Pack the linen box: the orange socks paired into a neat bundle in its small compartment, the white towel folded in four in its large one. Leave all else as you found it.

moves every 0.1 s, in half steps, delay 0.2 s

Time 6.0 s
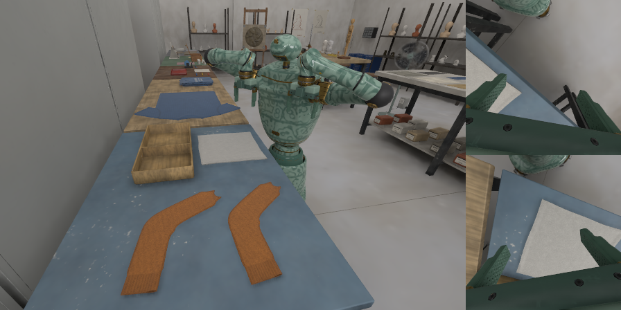C530 R520586528500600500570500428110e475535584 L580581477501600500570499428110e642552451

hold
B500502499
B501505497
R502498500 L502500500 B503511495
B504517492
B506522489
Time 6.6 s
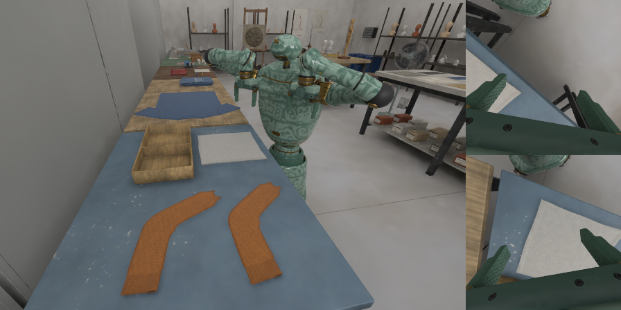C530 R520585527500600500569500428110e476535584 L580581476501600500569499428110e642552450

B507527486
R500500500 B508532483
B510537481
B511542478
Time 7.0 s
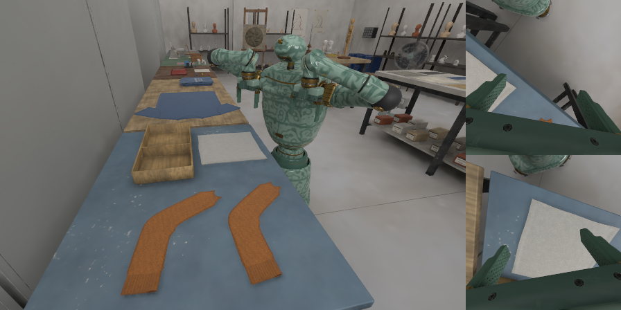C530 R523585521500600500567500426110e480534580 L581581468501600500566499425110e642552441

B512546476
B513551474
B515555472
B516558470
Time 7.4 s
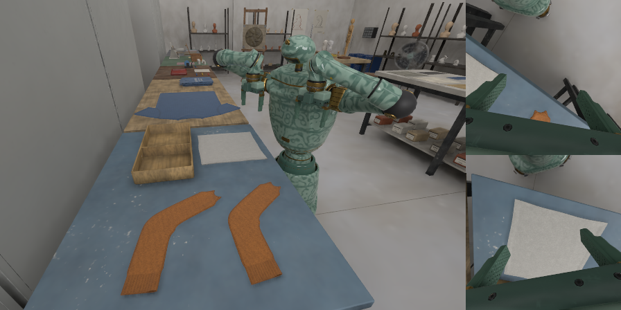C530 R528585509500600500561500421110e489535571 L582581452501600500561499421110e641552422

B516560469
B517563467
B518565466
B519569465
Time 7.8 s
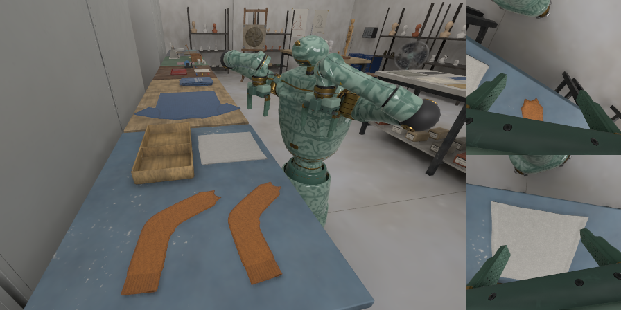C530 R534586493500600500554500416110e500535559 L582581431501600500554499416110e638552396

B519570465
B519570464
B519570463
B520571463
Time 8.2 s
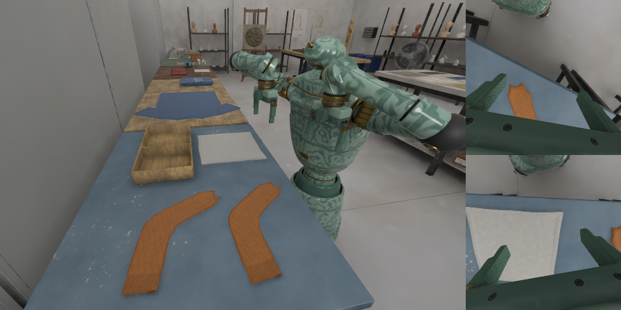C530 R538585473500600500545501410110e512535543 L580581407501600500544499410110e632552367

B520570464
B519570464
B518569465
B518567465
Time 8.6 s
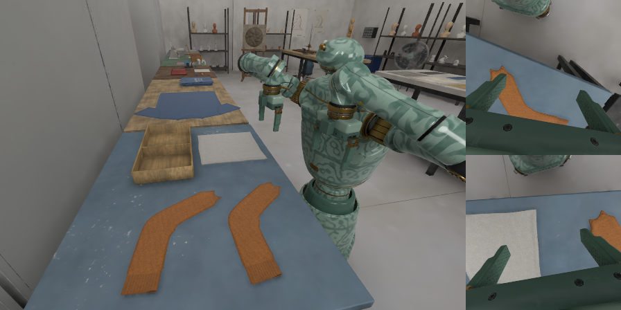C530 R540586452500600500534501406110e522535525 L574581382500600500534500406110e621552336

B518565466
B517563468
B517560469
L502498501 B516557471
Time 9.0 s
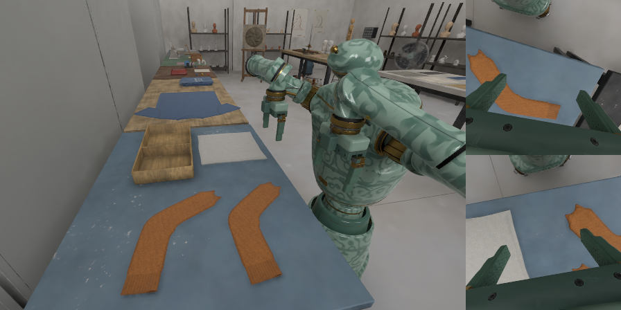C530 R540586433500600500524500403110e530535507 L566581359500600500524499403110e609552309

B514554472
B513550474
B512546477
B511541479
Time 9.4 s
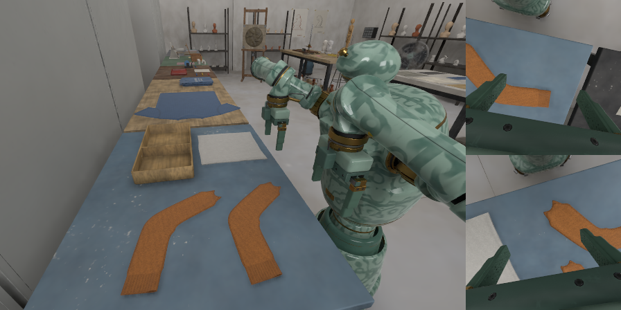C530 R539586417500600501515501401110e535535491 L558581341500600500515500401110e595552286

B510536481
B508532484
B506527486
B505521489
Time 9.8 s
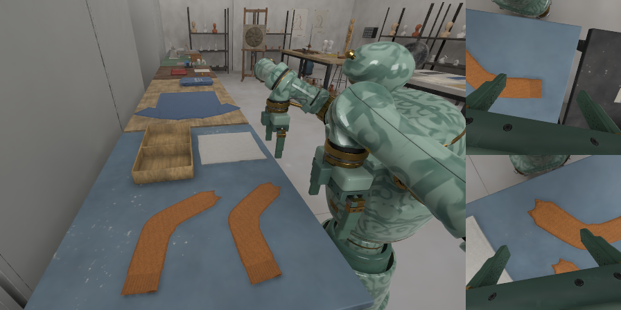C530 R537586407500600501510501401110e537535479 L552581330500600500510500400110e585552271

B504516492
B503510495
B501505498
hold
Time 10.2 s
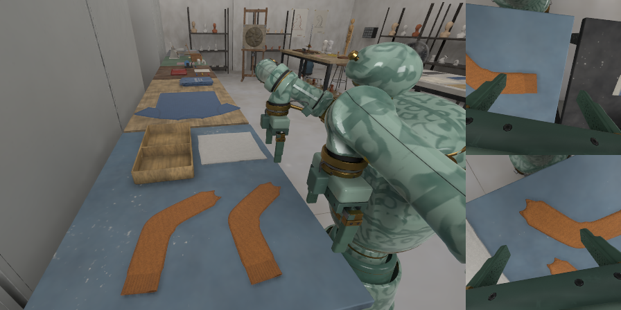C530 R535586400500600501506501400110e538535472 L548581323500600500506500400110e579552263

hold
hold
hold
R500502500 L500502500
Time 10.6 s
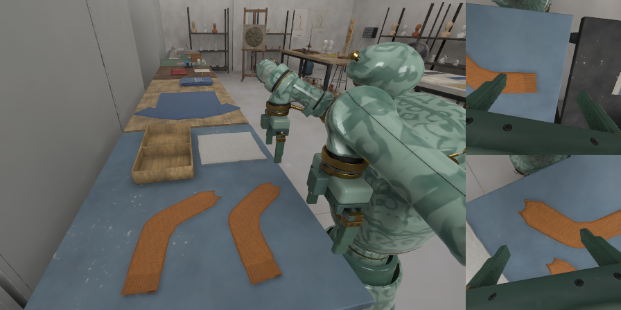C530 R535585400500600500506500400110e539535471 L548581322500600499506499400110e578552262

R500516500e494514500 L500514500e496514499
R498534500500500498500e488530501 L498532500500500498500e493528496
R496548501e483542498 L496548501e488540495
R498548500e480548501 L498550500e488548493
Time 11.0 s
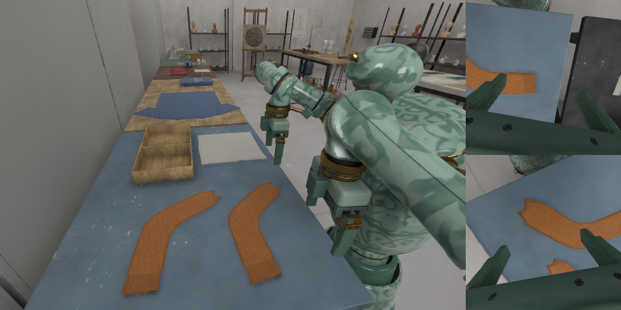C530 R535588399500600500506500400110e538536471 L548584322500600499506499400110e578553262

R502538500e481542499 L502540500e488544493
R504530501e485532500 L504530499e488536495
R502526501e489526499 L502526501e491530496
R502522501500500502500e487528499 L504522501e489530497
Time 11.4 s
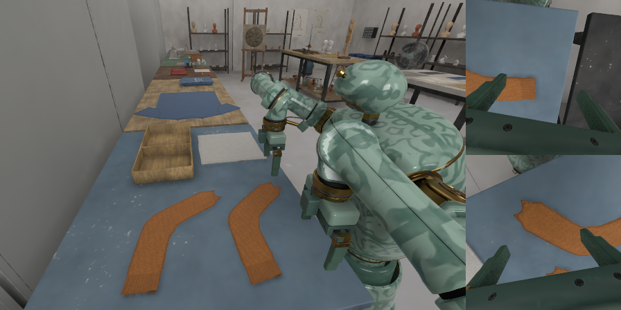C530 R535598400501600500506500400110e534545471 L547594322501600499506499400110e575562261

R504510501e491520498 L504510501500500502500e491524498
hold
hold
hold
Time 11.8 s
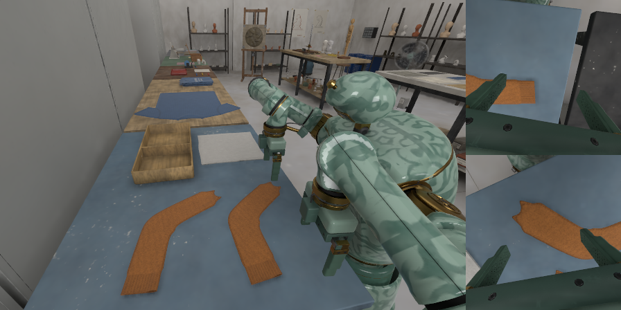C530 R535602400500600500506500400110e532551471 L548597322500600499506499400110e573569260

hold
R487502499500518500482 L475504498500500508482
R475504498500534500470 L448508497499500519470
R465508499500536500500 L424512495499500521500
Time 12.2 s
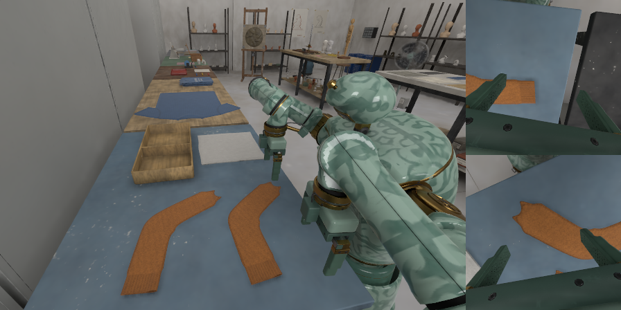C530 R535602400500600501504501400109e532551471 L547597322499600499506499400110e573569260

R456512499500532500490 L410514494498500517490
R452512498500528500500 L403516494498500515500
R452512498500524500491 L399518493500500515491
R452512498498522500500 L399518493500500515500
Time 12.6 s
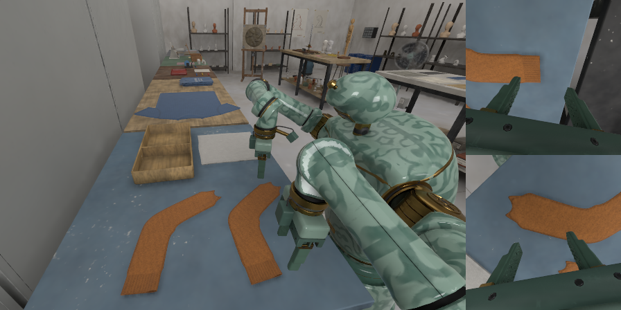C530 R527604399500600501478501402070e531552471 L530600321486599499506499400069e570570261

R452512498498520500491 L399518493500500515492
R452512500500520500500 L402518494499500513500
R454514497500520502492 L402520494499500513491
R454514497500520502500 L401520492499500513500
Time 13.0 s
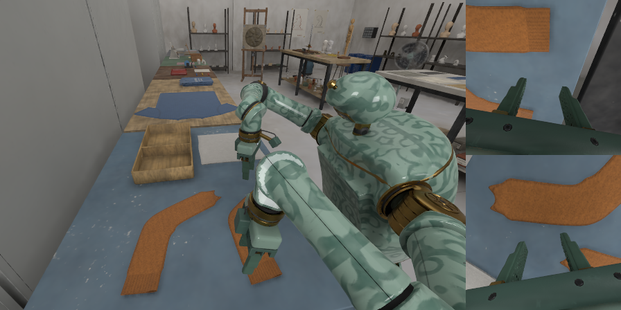C530 R516607399501600500463500407052e529555470 L508604320477597499506500400053e563572265

R452514498500520500500 L401520492500498515500
R452516498498520500500 L402520494500498515500
R454518497499520502500 L402524494497500513500
R452518500500522502500 L402526494497500513500
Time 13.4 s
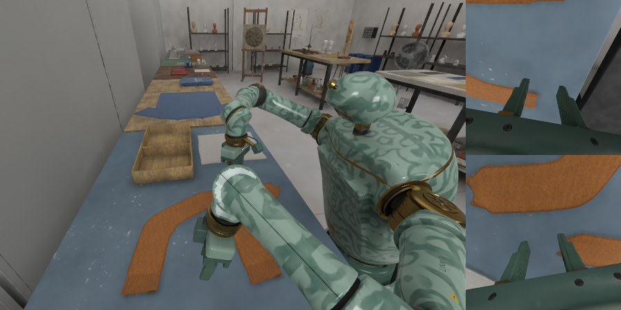C530 R505610399501600500449501414044e528557467 L486609319469595498507500400044e555574271

R454520497500522500497 L403526494500500516500e463514534
R456524497500526500500 L405530493500500516500
R456528499500528500500 L410532494499500519500
R465530499499526502500 L427534496498500517500
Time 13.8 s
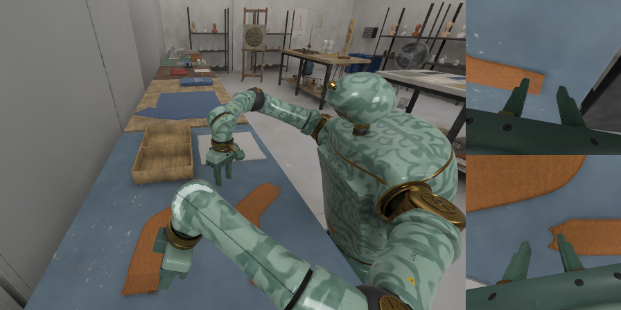C530 R494615398501600500435501424041e526560464 L465615317461592498506500400044e547577278

R477532500499522502500 L450532496500500515500e487516516
R489518499500514500500 L475520500499500511500e497504505
hold
R502498500
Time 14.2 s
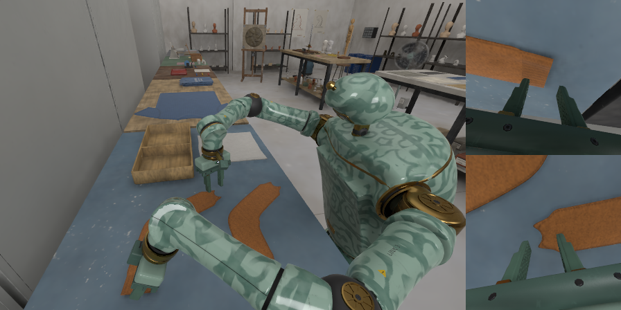C530 R487622398501600500422500437041e524565461 L451622316452588497507500400044e541582285

hold
R500504502 L498502499
R499522502 L495520497
R497542503 L493536498
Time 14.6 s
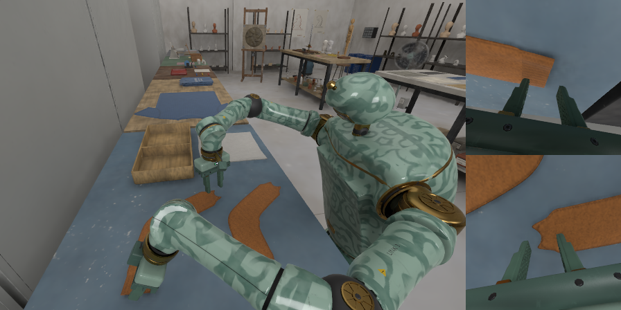C530 R487622398501600500422501438041e523566460 L450622317450587496506500400044e541581285

R497546503 L493542498
R499536502 L496534499
R500520500 L501530498
R500514500500500500500
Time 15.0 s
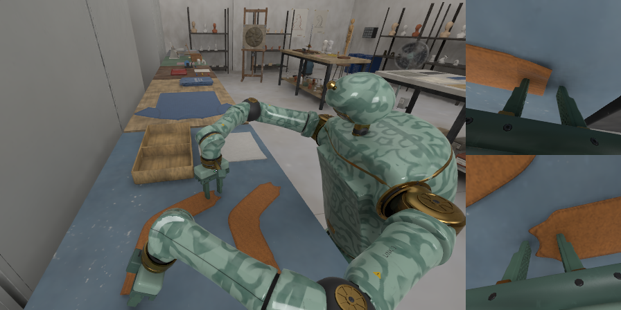C530 R487630399501600500422500438041e522570461 L449627316449586497506500400043e541584285

hold
hold
R492510494501500498491 L500520508497500495489
R484510487503500495476 L499510519497500495474
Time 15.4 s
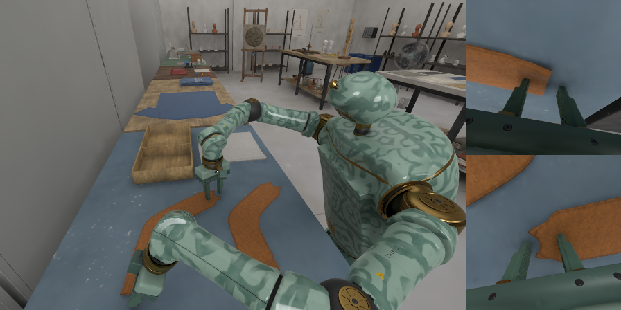C530 R487630399499600499422498438041e522571462 L449627316448586498506501400043e541585285

R484510487 L498510517497500495500
R487510491501500498492 L500510515497500497492
R489510490500500500492 L500510515499500496492
R492510494500500500495 L499510511500500498495
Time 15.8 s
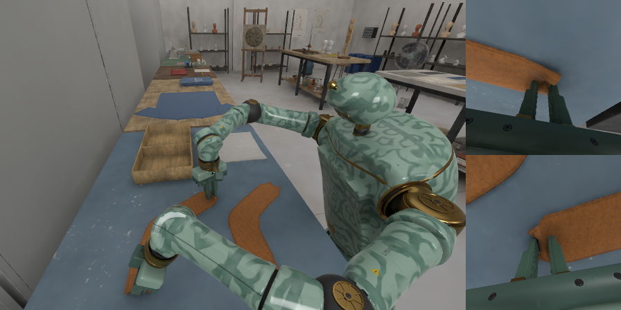C530 R484630396500600500422499438008e522571458 L449627320449586497506501400008e540585286

R495510495
hold
hold
hold
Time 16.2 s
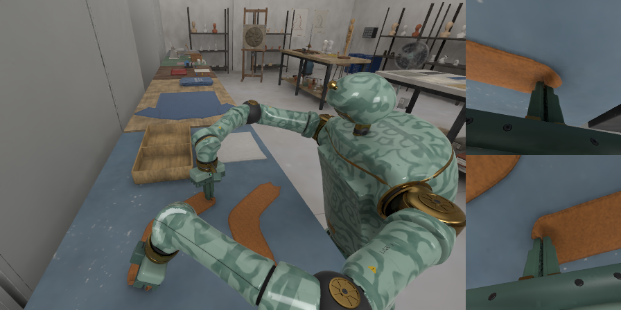C530 R483630395499600499421499438003e522571456 L448627321449586497507500400003e539584287

hold
R509492504501498498500 L516494506500500494500
R523470509501496498500 L534474510501498489500
R539444515500494500500 L550450510501496487500
R550428518500494500500 L565436510500494485500
R559432522500492500500 L578440513502492483500
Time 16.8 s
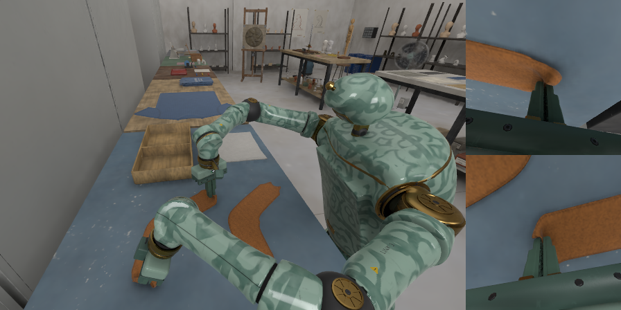C530 R486626397500600500423500437003e522569458 L453624322454589497507500400002e540582286

R566446524500490500500 L584450514503492481500
R575464528501490498500 L588466515503492479500
R577480528501490498500 L595480517502492477500
R562492523 L599488516504492476500
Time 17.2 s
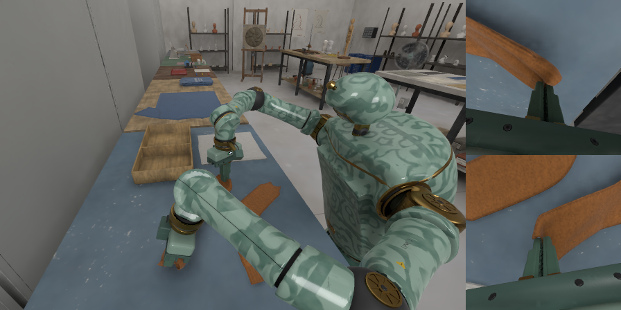C530 R499613401499600499427499432003e526560467 L470612325464593496513500401002e544573282

R546498519501494498500 L601494515504490476500
R552502518502492500500 L599498516504490476500e518498481
R565508521500492500500 L599504514504492476500
R575520518500492500500 L595516509505492478500
